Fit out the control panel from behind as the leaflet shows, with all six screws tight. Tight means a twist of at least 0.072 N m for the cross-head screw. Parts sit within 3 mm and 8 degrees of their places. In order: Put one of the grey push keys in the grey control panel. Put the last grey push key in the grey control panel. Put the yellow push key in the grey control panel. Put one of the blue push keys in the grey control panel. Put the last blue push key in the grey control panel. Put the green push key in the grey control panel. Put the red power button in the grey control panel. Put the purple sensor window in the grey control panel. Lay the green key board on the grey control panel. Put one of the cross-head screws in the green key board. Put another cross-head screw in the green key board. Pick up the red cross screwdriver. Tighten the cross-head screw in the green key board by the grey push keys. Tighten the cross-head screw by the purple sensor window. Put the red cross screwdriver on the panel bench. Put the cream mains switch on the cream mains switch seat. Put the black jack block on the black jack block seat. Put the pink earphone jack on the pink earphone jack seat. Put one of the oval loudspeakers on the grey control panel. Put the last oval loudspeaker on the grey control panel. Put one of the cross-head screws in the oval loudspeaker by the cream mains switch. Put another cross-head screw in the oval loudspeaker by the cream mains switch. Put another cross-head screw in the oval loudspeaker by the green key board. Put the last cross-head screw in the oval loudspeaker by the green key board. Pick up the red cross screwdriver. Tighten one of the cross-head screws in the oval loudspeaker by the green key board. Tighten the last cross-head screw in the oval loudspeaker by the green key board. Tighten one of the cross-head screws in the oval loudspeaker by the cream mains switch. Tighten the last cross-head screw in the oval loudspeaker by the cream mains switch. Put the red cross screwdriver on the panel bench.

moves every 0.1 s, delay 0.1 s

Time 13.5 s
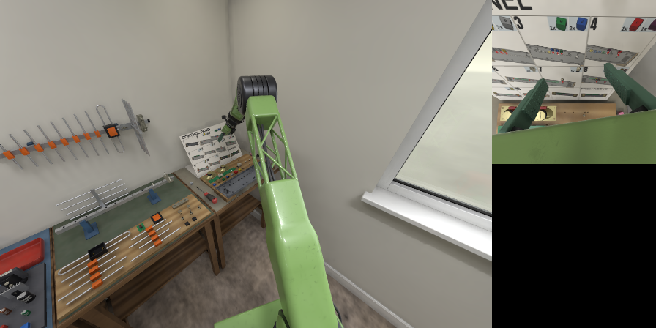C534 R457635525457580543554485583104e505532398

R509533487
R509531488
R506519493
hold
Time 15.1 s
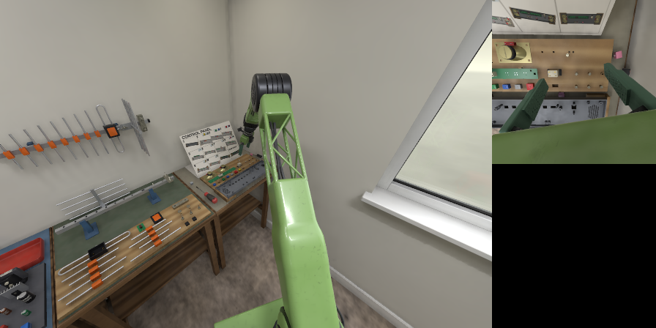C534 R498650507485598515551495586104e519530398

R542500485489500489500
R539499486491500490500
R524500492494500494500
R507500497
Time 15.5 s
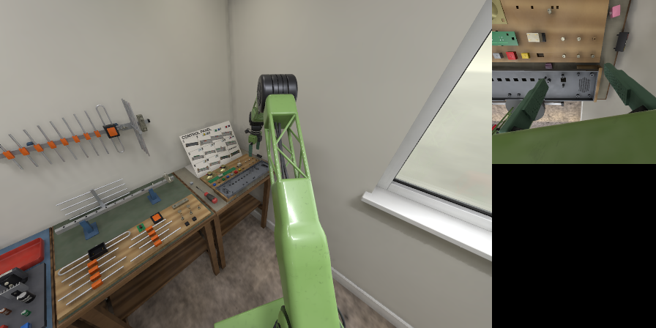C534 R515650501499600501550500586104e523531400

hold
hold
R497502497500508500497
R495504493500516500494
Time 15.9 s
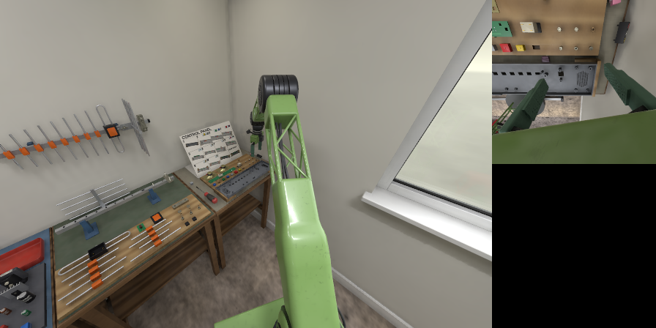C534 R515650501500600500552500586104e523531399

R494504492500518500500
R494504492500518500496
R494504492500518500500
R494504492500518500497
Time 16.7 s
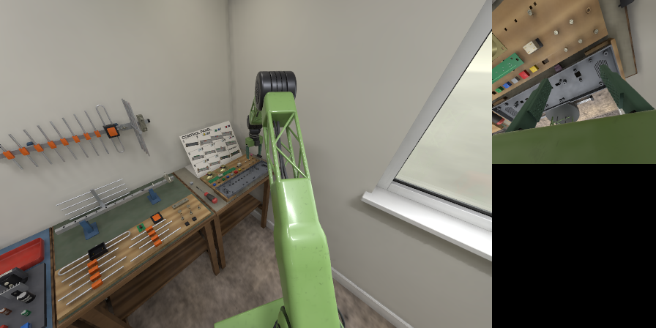C534 R510654493500600500590500545088e520527397

R494504492500517500500
R494504492500517500497
R494505492499518500500
R494504492499518500496
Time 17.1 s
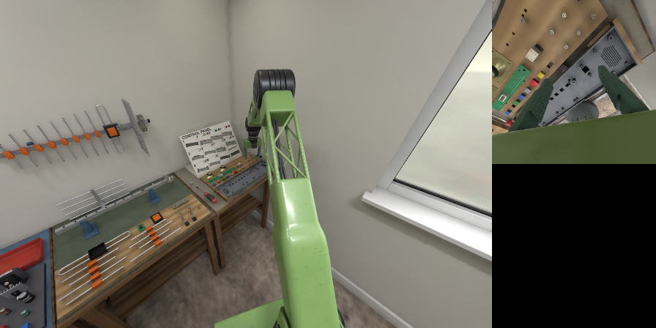C534 R508656490500600500598500519082e518526395

R494504492500518500500
R494504492500518500497
R494504492500518500500
R495505492500518500497
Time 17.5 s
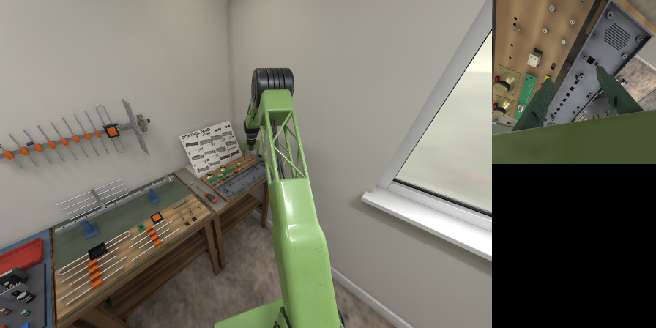C534 R505658486500600500600500490075e516525394

R495504492500518500500
R494505492500518500497
R494504492500517500500
R494504492500517500496
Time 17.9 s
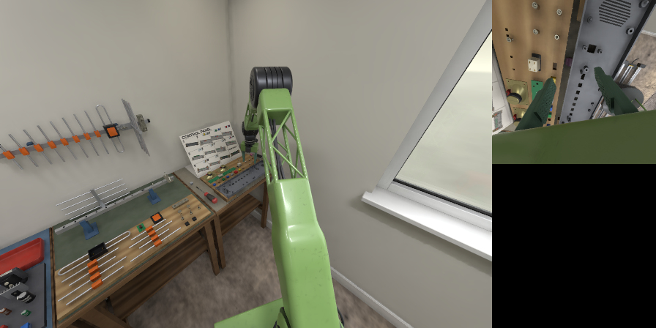C534 R502660483500600500593500463069e515524393

R494504492500518500500
R494504492500518500497
R494504492500518500500
R494504492500517500500
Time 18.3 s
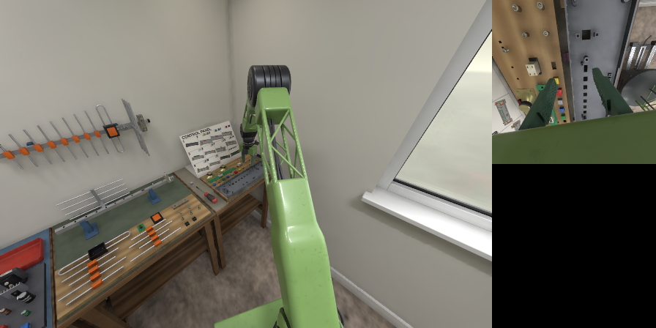C534 R500661480500600500581500442062e513524392

R497502495500510500500
hold
hold
hold
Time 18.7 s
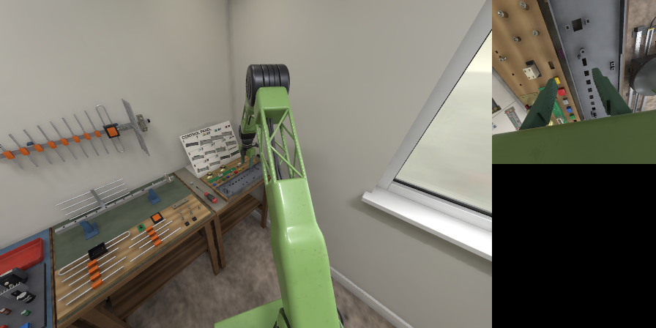C534 R498662477500600500571500429062e512523391

R480506494500500500485
R460511488500500500470
R451514486
R456513487500500500473
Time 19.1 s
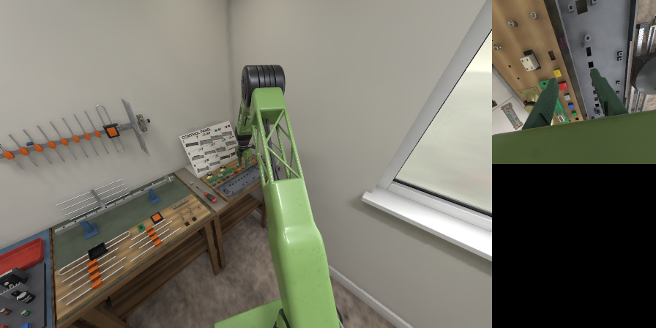C534 R487665474500600500571500429044e504524391

R466516491
R479516494
R490510497
hold
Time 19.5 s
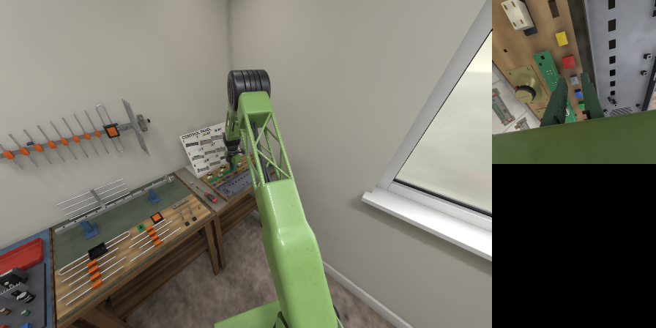C534 R474672470500600500571500429024e496527392

R500500500
hold
R500501500500500500496
R500507499
R500512498
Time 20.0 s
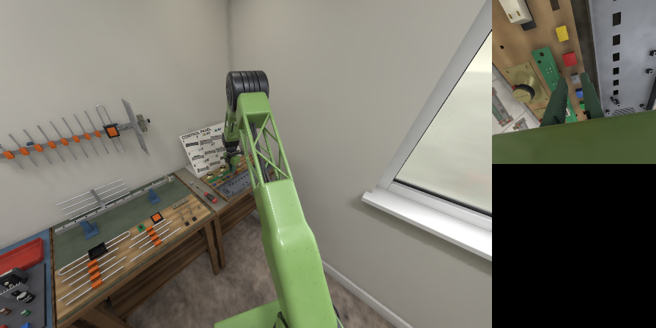C534 R474672471500600500571500429024e496528392

R500512499
R500508500
R500507500
R500506500
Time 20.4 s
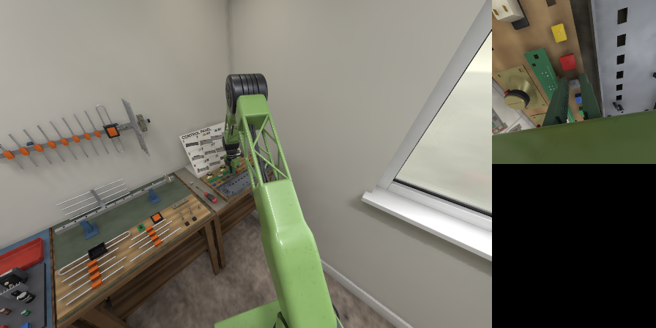C534 R474678470500600500571500429020e496530394

hold
R500501500
hold
hold
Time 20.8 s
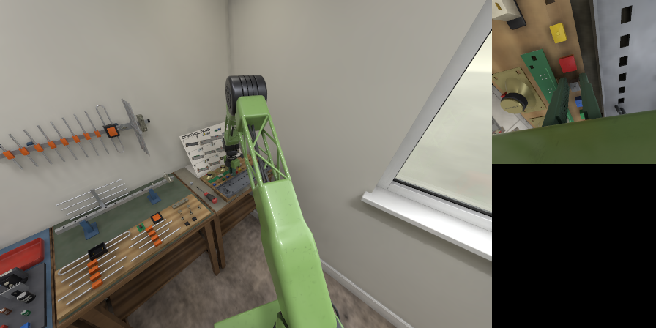C534 R474679470500600500571500429020e495531395

R500500500500500500489
hold
hold
hold
hold
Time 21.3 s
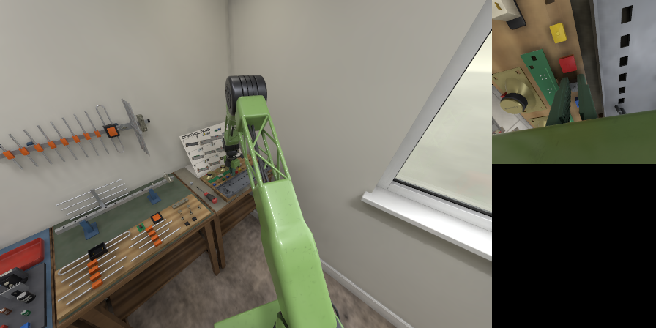C534 R474679470500600500571500429013e495531395

R500500500500500500495
hold
hold
R500495500
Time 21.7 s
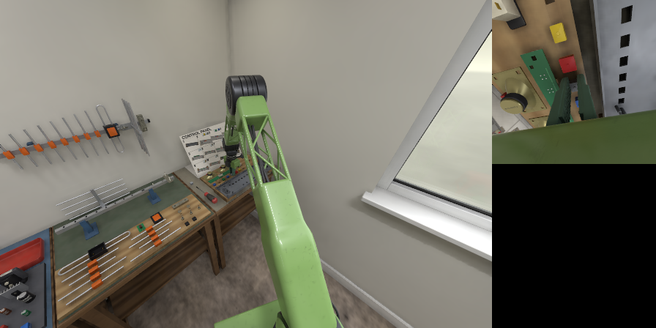C534 R474679470500600500571500429013e495531395

R500489499
R501480498
R501477495
R502484484
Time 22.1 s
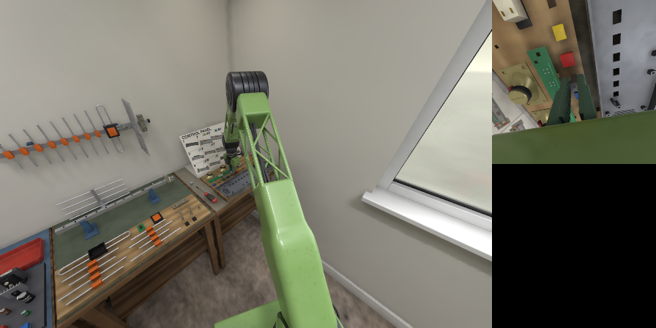C534 R474671469500600500571500429013e497526391

R503494474
R504498470
R505499469
R505499468
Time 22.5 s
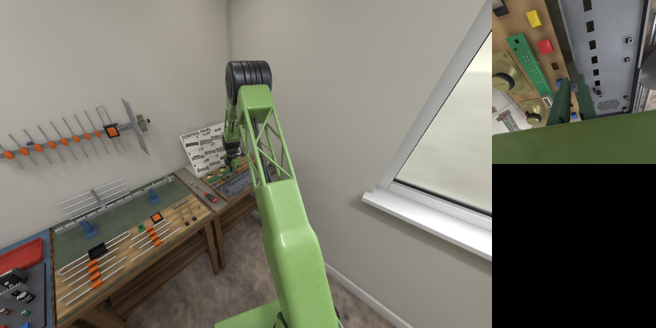C534 R476669456500600500571500429013e497519384

R504500470
R502505480
R501511491
R500514496
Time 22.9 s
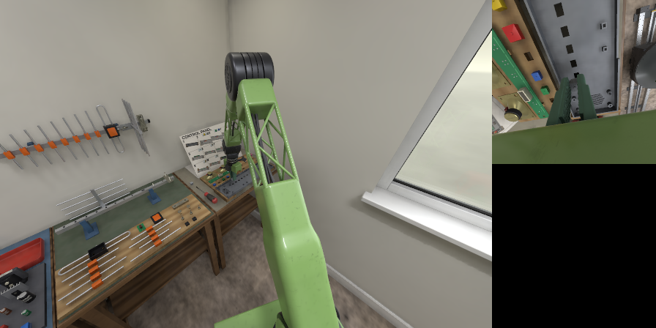C534 R477672447500600500571500429013e497516381

R500512496
R500508498
hold
hold
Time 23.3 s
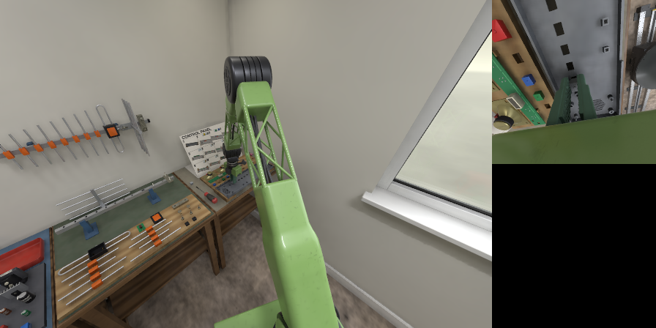C534 R477675446500600500571500429013e496518383

hold
R500500500
R500501500
R500502500
R500503501
hold
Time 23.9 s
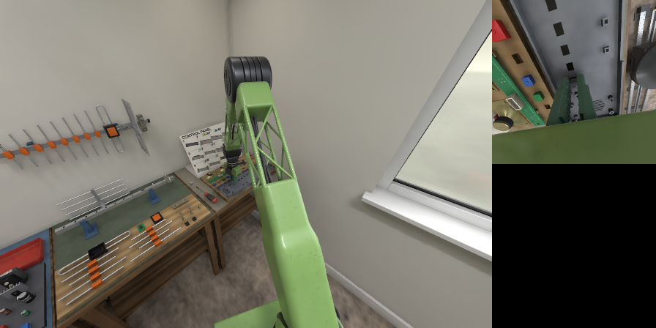C534 R477676446500600500571500429013e496518383

R500502500
R500502500
R500502500
R500502500
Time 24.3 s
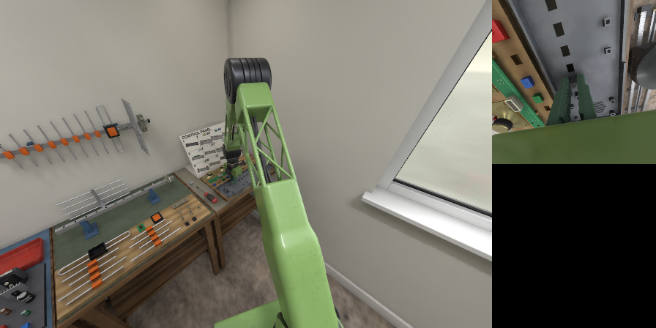C534 R477677447500600500571500429013e496519383

hold
R500502500
R500502500
R500502500
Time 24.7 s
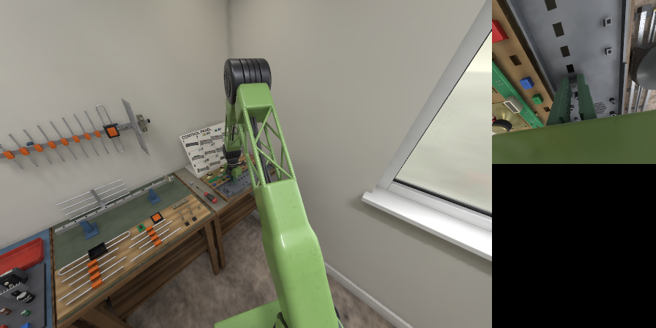C534 R477678447500600500571500429013e496519384

R500502500
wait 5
R500501499
hold
R500500500
hold
hold
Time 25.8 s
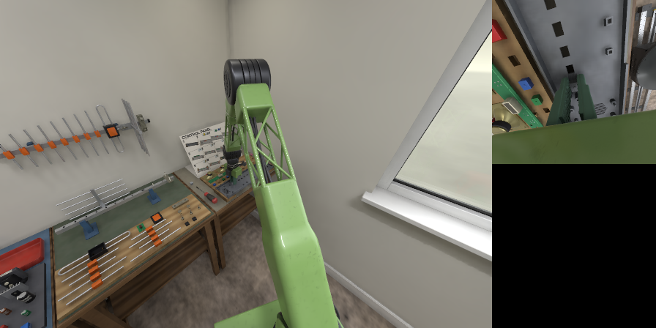C534 R477678447500600500571500429013e496519384

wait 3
R500500500500500500514
R500500500500500500507
R500499500
hold
hold
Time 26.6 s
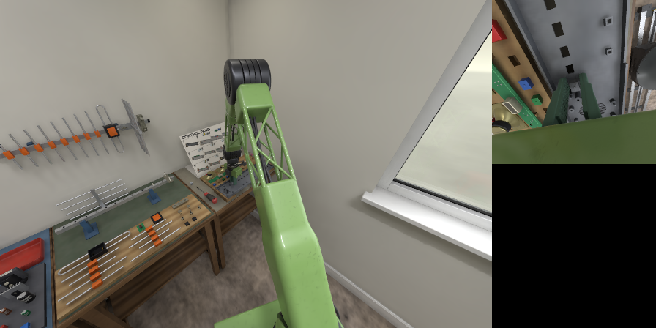C534 R477678446500600500571500429020e496519384

hold
R500494500
R500487500500500500504
R496476501
R492470503
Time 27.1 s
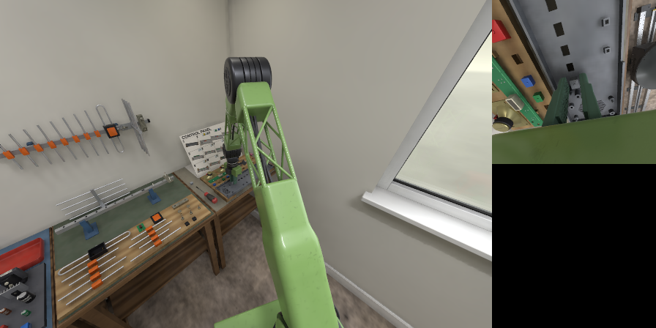C534 R477674447500600500571500429024e497516381

R494479501
R499494500
hold
hold
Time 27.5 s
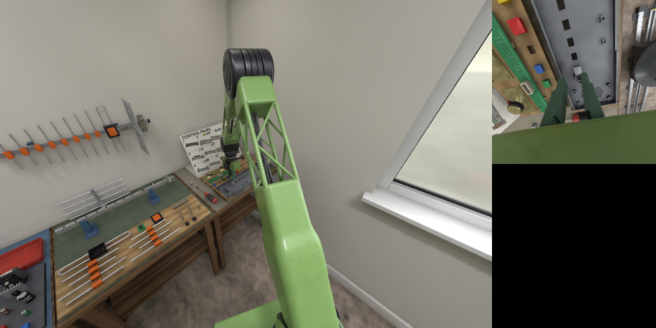C534 R475667447500600500571500429024e497513378

R481500501499500501500
R462500502498500502500
R455501501497500503500
R456500501497500503500
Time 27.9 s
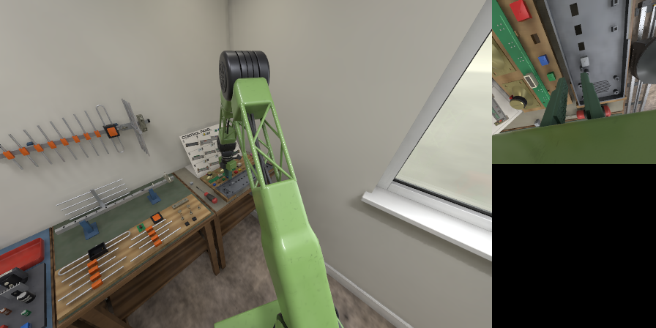C534 R464667448498600498571500429024e490516378

R455501502497500503500
R455501502497500503504
R456500502498500503500
R456500502498500503500
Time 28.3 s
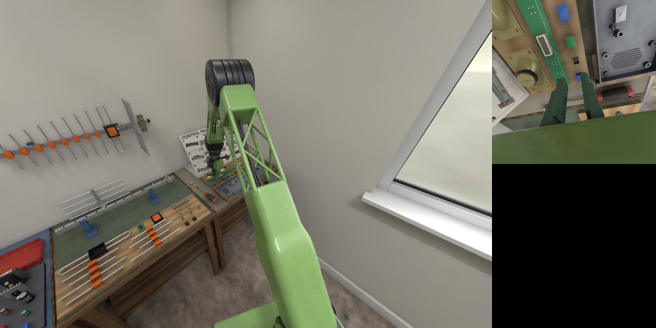C534 R444667449494600494571499429028e480521380

R456500501497500503497
R457500502497500503500
R456501502497500503500
R457503502498500503500
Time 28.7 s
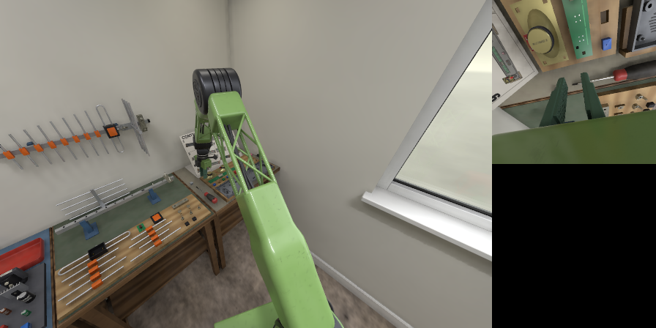C534 R427667450491599490571499429025e472526381

R462511501499500502500
R470520500
R483515500
R495505499500500501504
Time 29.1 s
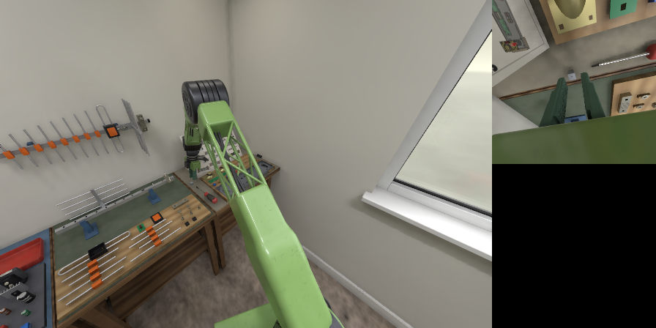C534 R409673450489599487571499430025e462535383

R500499500
hold
R501500500500500500497
hold
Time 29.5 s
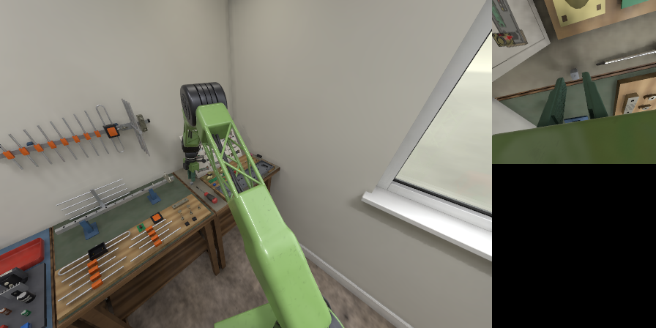C534 R409673450488598487571500429029e462535383

R500500500
hold
hold
R500509499500500500495
R499517497
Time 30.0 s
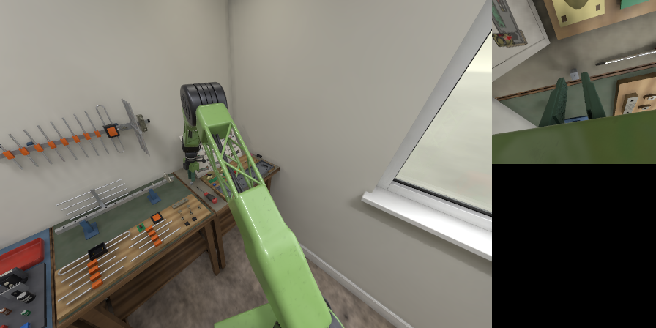C534 R409673450488598488571500429024e462535383

R499515498
R500508499
R500506500
R500506500
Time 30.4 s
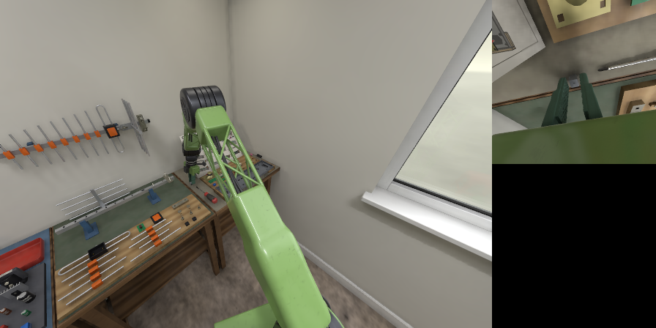C534 R409679449488598487571500429021e460538385

hold
hold
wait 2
R500500500500500500487
hold
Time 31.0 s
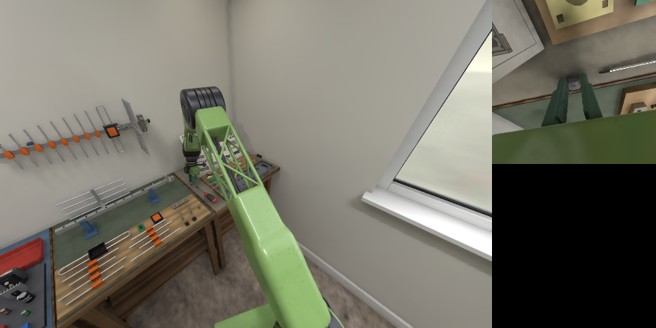C534 R409680449488598487571500429021e460538385

hold
hold
hold
R500500500500500500495
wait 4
R500494500
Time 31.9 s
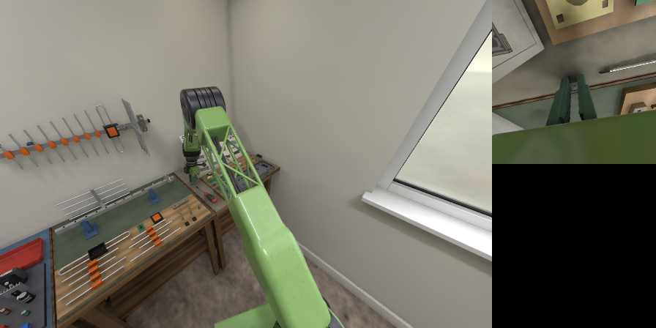C534 R409680449488598487571500429013e460538385

R501486499
R507473496
R515466494
R530474493
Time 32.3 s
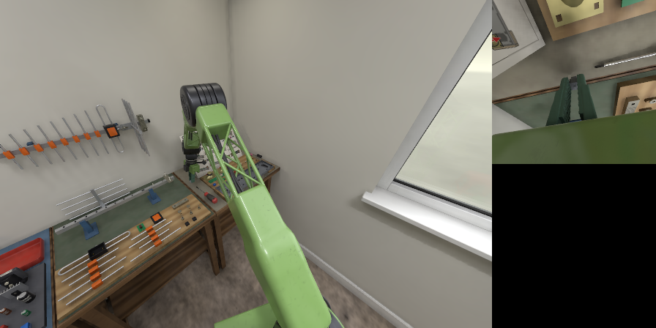C534 R410674448488598487571500429013e462534382

R544490493
R550497494
R550496494
R550497494
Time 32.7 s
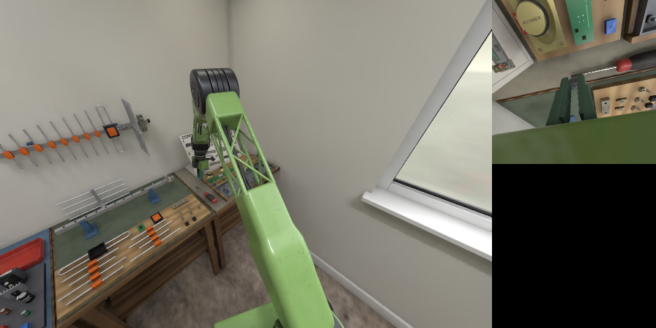C534 R427666445488598488571500429013e474524379

R550497496
R549499502
R548502509
R547504512
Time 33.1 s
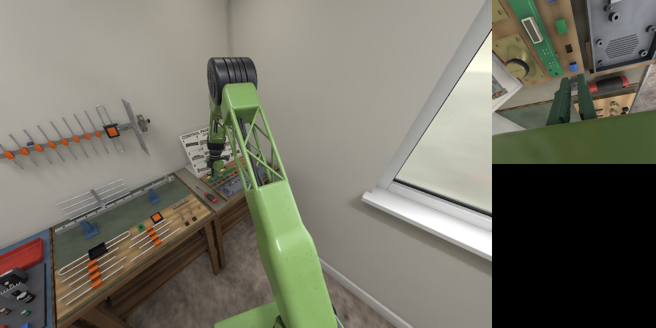C534 R452666444488598488571500429013e490518380

R548502512
R548503512
R545504511
R529507507
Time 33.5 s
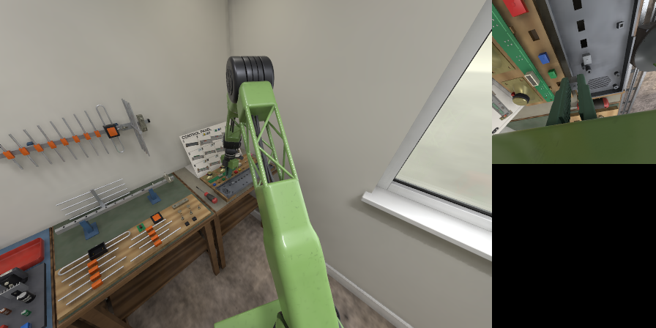C534 R473667450488598487571500429013e502518384

R512509502
R504511500
R504511499
R504511500
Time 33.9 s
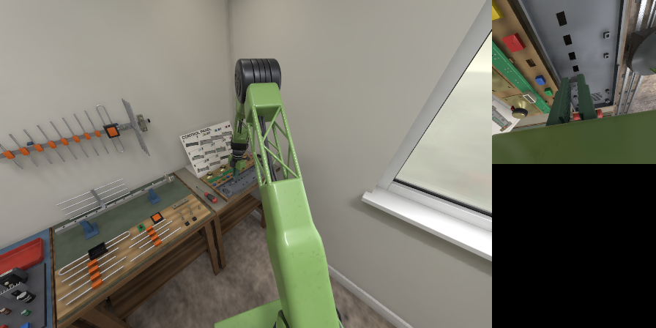C534 R479671451488598487571500429013e504520387

R503510500
R502506500
hold
hold
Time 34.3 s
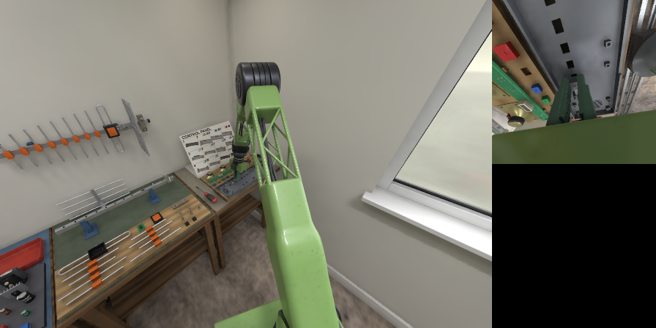C534 R481675451488598487571500429013e504522389

hold
hold
R500502500
R500504499
R500504499
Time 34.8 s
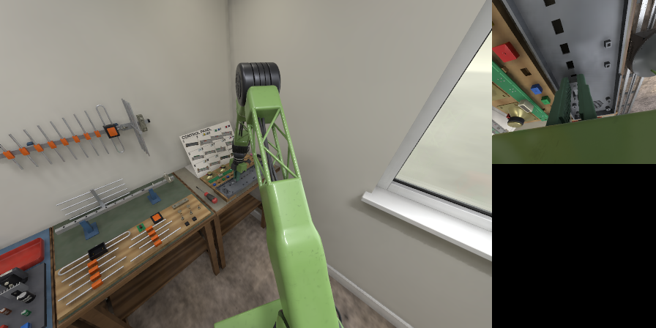C534 R481675450488598487571500429013e504522389

R500502500
R500502501
R500502500
R501502500
